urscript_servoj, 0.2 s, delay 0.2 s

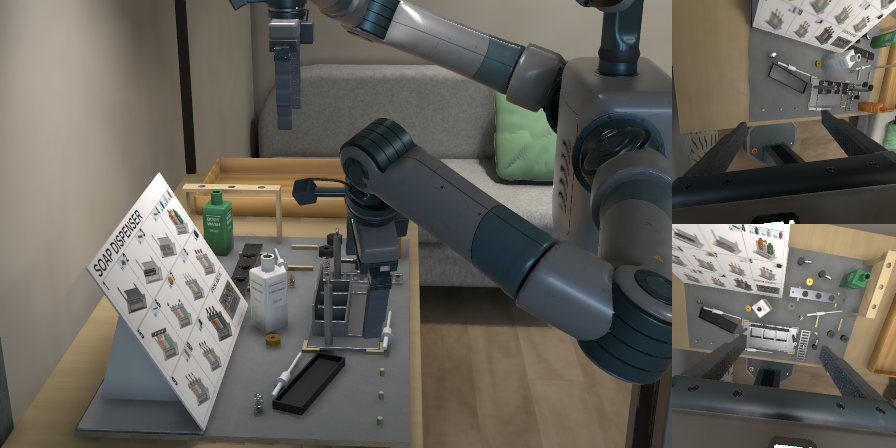R joints 108 18 -75 84 -74 112 -109, 600 -58 1224, 0 0 -100, 0 -100 0, 128. L joints 55 81 -32 117 -63 92 -128, 452 394 1100, 8 -48 -87, 21 -85 49, 128. Torso joints 701. Base. Camera 406 1586 1661, 6 -93 -37, -100 -7 -1
servoj([1.8831, 0.3157, -1.3097, 1.4603, -1.2975, 1.9468, -1.9034]) # right
rq_move(0) # right
servoj([0.9607, 1.4215, -0.5575, 2.0349, -1.1031, 1.6010, -2.2423]) # left
rq_move(0) # left
set_torso([0.701])
set_base([0.000, 0.000, 0.0000])

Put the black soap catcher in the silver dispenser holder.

servoj([1.8827, 0.3160, -1.3096, 1.4619, -1.2972, 1.9461, -1.9024]) # right
servoj([1.1938, 1.2662, -0.7433, 2.0233, -1.1268, 1.6673, -2.1831]) # left
set_base([0.000, 0.000, 0.0006])
